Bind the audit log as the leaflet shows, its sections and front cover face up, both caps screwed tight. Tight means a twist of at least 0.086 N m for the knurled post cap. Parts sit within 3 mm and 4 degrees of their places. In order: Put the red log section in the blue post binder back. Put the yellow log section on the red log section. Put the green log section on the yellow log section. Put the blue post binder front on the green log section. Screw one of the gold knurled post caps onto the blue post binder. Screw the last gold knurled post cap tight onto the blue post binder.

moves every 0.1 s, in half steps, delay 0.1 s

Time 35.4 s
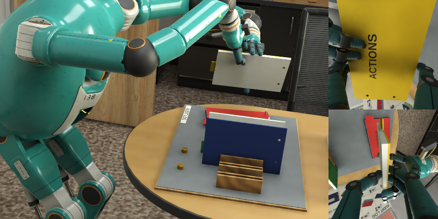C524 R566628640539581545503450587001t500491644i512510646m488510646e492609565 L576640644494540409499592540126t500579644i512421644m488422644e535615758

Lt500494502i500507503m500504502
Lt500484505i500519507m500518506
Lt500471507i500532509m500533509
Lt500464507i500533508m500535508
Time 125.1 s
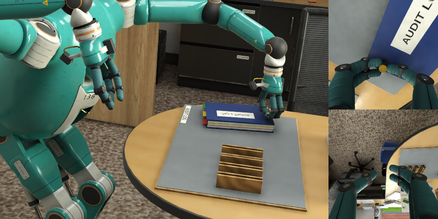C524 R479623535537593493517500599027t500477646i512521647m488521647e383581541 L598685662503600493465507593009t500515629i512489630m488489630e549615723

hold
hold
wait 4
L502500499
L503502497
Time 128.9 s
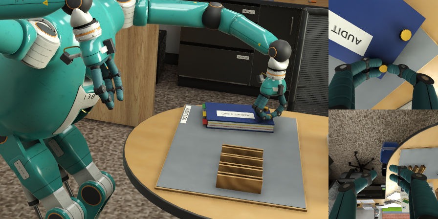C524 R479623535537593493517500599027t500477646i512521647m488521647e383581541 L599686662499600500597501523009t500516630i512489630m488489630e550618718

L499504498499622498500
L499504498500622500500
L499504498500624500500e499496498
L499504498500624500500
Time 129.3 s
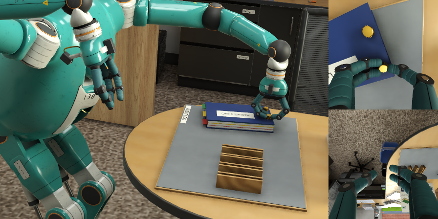C524 R479623535537593493517500599027t500477646i512521647m488521647e383581541 L599686662499600500572501430009t500516630i512489630m488489630e550618718

L499504498499622498500i500507497m500506498
L499504498499622498500
L497504499500622500500
L497504499500622500500
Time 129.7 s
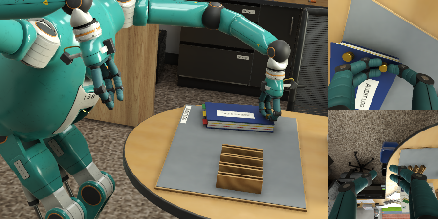C524 R479623535537593493517500599027t500477646i512521647m488521647e383581541 L599686662500600500491501400009t500516630i512489630m488489630e550618718

L499504498500622500500
L497504499500624500500
L497504499501624502500
L497504499499622503500
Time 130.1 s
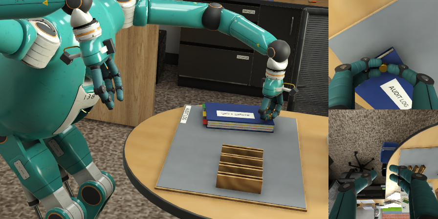C524 R479623535537593493517500599027t500477646i512521647m488521647e383581541 L599686662500600501416501445010t500516630i512489630m488489630e550619718

L497504499498622501500
L497504499500622500500
L497504499500622500500t500494497i500505497m500505498
L497506499501622502500t500498499i500502499m500502499
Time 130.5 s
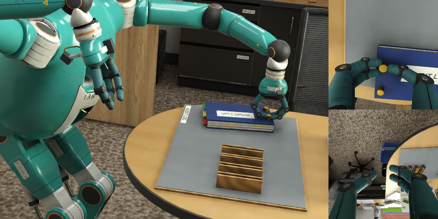C524 R479623535537593493517500599027t500477646i512521647m488521647e383581541 L599686662501600500402501520010t500516630i512489630m488489630e550619718

L498506501501614502500t500501500i500499500m500499500e501496497
L498504501501574502500t500502500i500498500m500498500
L500504500500520500500t500504500i500496500m500496500
L499502498500456500500t500505500i500495500m500495500
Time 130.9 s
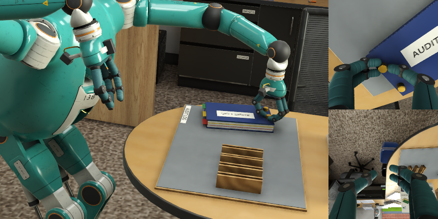C524 R479623535537593493517500599027t500477646i512521647m488521647e383581541 L598687662500600500425500566014t500518630i512487630m488487630e550619718

L500500500500406500500t500506500i500492500m500492500
L500498500500384500500t500503500m500494500
L500500500500380500500t500501500
L500500500500378500500
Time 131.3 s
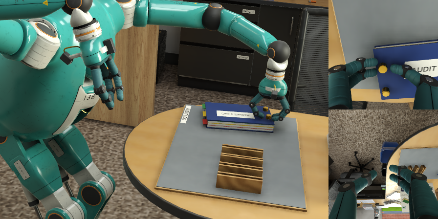C524 R479623535537593493517500599027t500477646i512521647m488521647e383581541 L598687662500600500400500495025t500522630i512480630m488480630e550619718

L500500500500378500500
L500500500500378500500
L500500500500380500500
L500500500500380500500
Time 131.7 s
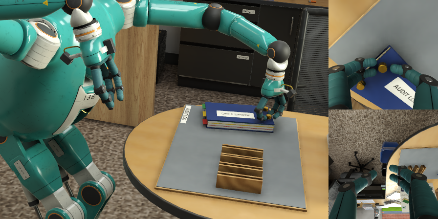C524 R479623535537593493517500599027t500477646i512521647m488521647e383581541 L598687662500600500450500413026t500522630i512480630m488479630e550619718

L500500500500378500500
L500500500500378500500e498492501
L500500500500380500500
L502498499500380500500
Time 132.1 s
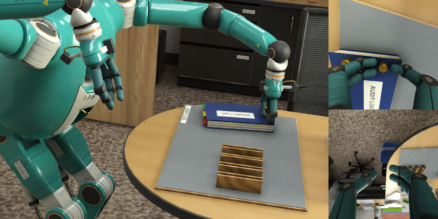C524 R479623535537593493517500599027t500477646i512521647m488521647e383581541 L598686662500600500537500407026t500522630i512480630m488479630e550618718

L500502500500378500500
L500500500500378500500
L500500500500380500500
L500500500501380502500
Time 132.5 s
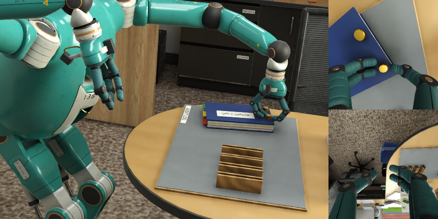C524 R479623535537593493517500599027t500477646i512521647m488521647e383581541 L599687662500600500595500470026t500522630i512480630m488479630e550618718

L500500500501378502500
L500500500500378500500
L500500500500380500500e500488500
L500500500500380500500
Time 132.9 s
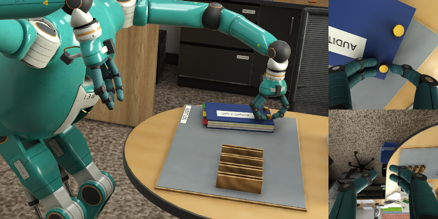C524 R479623535537593493517500599027t500477646i512521647m488521647e383581541 L598687662500600500583500556026t500522630i512480630m488479630e550617718

L500498500500378500500
L498500501500378500500
L501500502500378500500t500494500i500504500m500504500
L501500502500378500500t500493500i500505500
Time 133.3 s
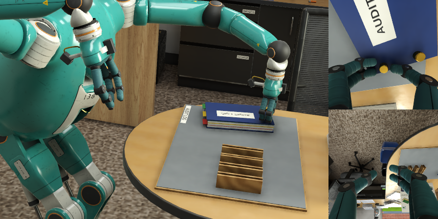C524 R479623535537593493517500599027t500477646i512521647m488521647e383581541 L598687662500600500519500598024t500521630i512480630m488480630e550616718

L500498500500388500500m500505500
L500498500500430500500i500505500m500505500
L500500500500474500500t500502499i500505500m500504500
Lt500503499i500505500m500505500
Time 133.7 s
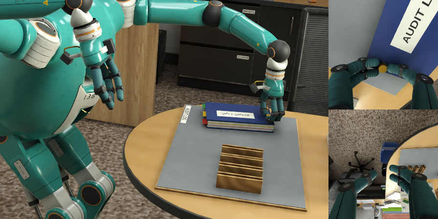C524 R479623535537593493517500599027t500477646i512521647m488521647e383581541 L598686662500600500466500594014t500516630i512486630m488486630e550616718

Li500505500m500505500
Li500505500
L500500500i500505500m500499500
Lt500498500i500501500m500501500
Lt500495498i500502498m500503498
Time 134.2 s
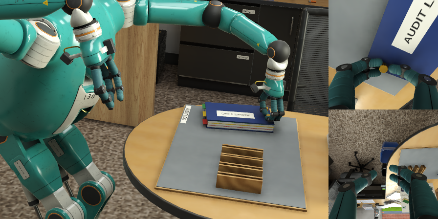C524 R479623535537593493517500599027t500477646i512521647m488521647e383581541 L598686662500600500466500594012t500519629i512491631m488488631e550616718

Lt500492497i500504497m500506497
hold
L501500502500526500500m500506498
L500500500500572500500t500495499
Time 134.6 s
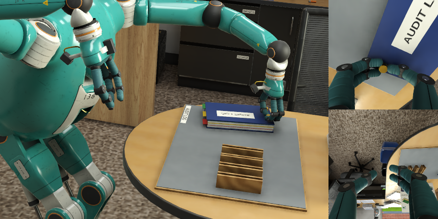C524 R479623535537593493517500599027t500477646i512521647m488521647e383581541 L598686662500600500473500596009t500516629i512491631m488488630e550616718

L499500503500606500500
L499500503501620502500t500495498i500505497m500506497
L499500503501622502500t500494497i500506497m500507497
L498500501500620500500i500507496m500508496
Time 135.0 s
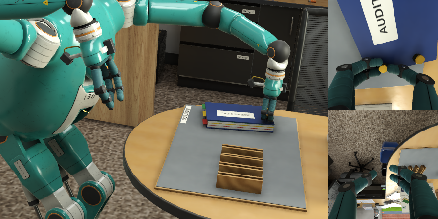C524 R479623535537593493517500599027t500477646i512521647m488521647e383581541 L598686662500600500553500585009t500516629i512491631m488488631e550617718

L498500501500620500500t500493496
L501500502500622500500
L501500502500622500500i500506496
L501500502500620500500
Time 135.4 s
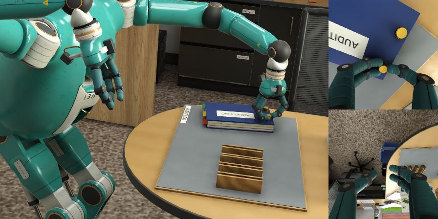C524 R479623535537593493517500599027t500477646i512521647m488521647e383581541 L598686662499600500599501512009t500516629i512492631m488489631e550618718

L501500502502620499500
L500500500501622497500e500494500
L500500500499622498500
L500500500500620500500
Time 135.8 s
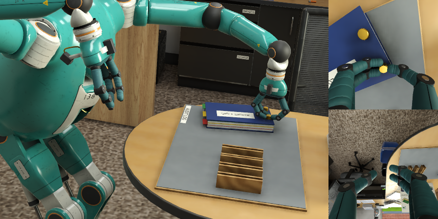C524 R479623535537593493517500599027t500477646i512521647m488521647e383581541 L599686662500600500572500430009t500516629i512492631m488489631e550618718

L500500500500620500500
L500500500500622500500
L500500500500622500500
L500500500500620500500
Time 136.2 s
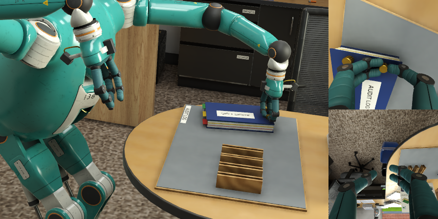C524 R479623535537593493517500599027t500477646i512521647m488521647e383581541 L599687662500600501480501402009t500516629i512492631m488489631e550618718

L500500500498620501500
L500500500498622501500
L500500500497622499500
L500500500499620498500
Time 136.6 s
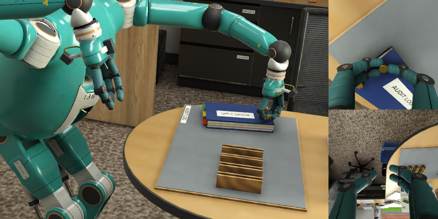C524 R479623535537593493517500599027t500477646i512521647m488521647e383581541 L599687662500600500417500445009t500516629i512492631m488489631e550619718

L500500500500620500500
L500500500500622500500
L498502501500622500500t500496498i500503498m500504498e501494502
L498502501500620500500t500500501i500501500m500501500
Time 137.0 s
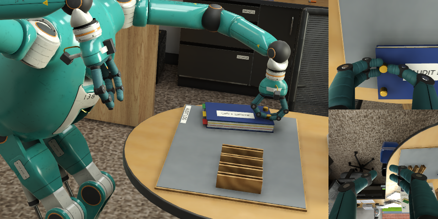C524 R479623535537593493517500599027t500477646i512521647m488521647e383581541 L598687662501600500409501540008t500515629i512491631m488489630e550619718

L500500500501594502500t500502500i500498500m500498500
L500500500499548503500t500503500i500497500m500496500
L500502500498486501500t500504500i500496500m500495500
L500500500500426500500t500508501i500489500m500492500
